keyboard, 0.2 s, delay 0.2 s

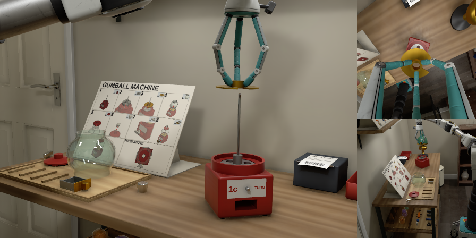R 136 56 936, -3 100 -1, -5 -1 -100, 28, tips 0 -21 199, 17 10 199, -19 11 199. Base. Camera 359, 0 15 99, 100 0 0

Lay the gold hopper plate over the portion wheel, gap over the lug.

> f46 s2 x15
